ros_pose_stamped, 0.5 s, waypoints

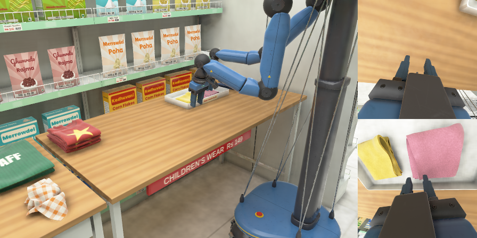R 619 -42 869, 4 20 -98, -3 -98 -20, 30. L 396 343 933, 21 -7 -98, -3 -100 7, 40. Base. Camera -518 1423 1454, 64 -66 -40, -72 -69 -1
right_pose: {position: {x: 0.6188, y: -0.0417, z: 0.8690}, orientation: {x: -0.995, y: 0.017, z: -0.018, w: 0.101}}
right_gripper: {position: 0.0298}
left_pose: {position: {x: 0.3958, y: 0.3433, z: 0.9327}, orientation: {x: 0.994, y: -0.012, z: 0.105, w: 0.036}}
left_gripper: {position: 0.0404}
base: {forward: 0.0000, left: 0.0000, turn_left: 0.000}

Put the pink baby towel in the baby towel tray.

right_pose: {position: {x: 0.6158, y: -0.0438, z: 0.8398}, orientation: {x: -0.991, y: 0.017, z: -0.004, w: 0.134}}
left_pose: {position: {x: 0.3957, y: 0.3433, z: 0.9327}, orientation: {x: 0.994, y: -0.012, z: 0.105, w: 0.036}}
base: {forward: 0.0000, left: 0.0001, turn_left: 0.000}
